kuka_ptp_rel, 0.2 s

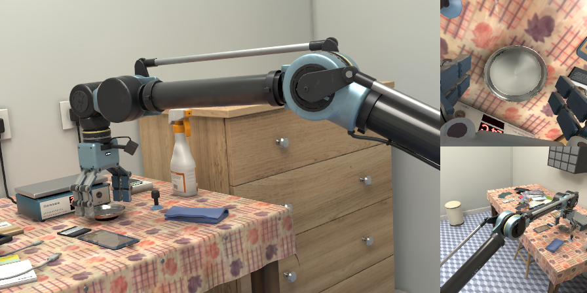R joints -63 63 92 0 90 -2, 710 877 22, 0 0 -100, -90 43 0, 120. Camera -581 508 373, 98 7 -17, 6 -100 -7

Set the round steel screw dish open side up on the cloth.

PTP_REL {A1 0.01, A2 0.00, A3 0.09, A4 0.05, A5 0.04, A6 0.00}
GRIP(79.6)
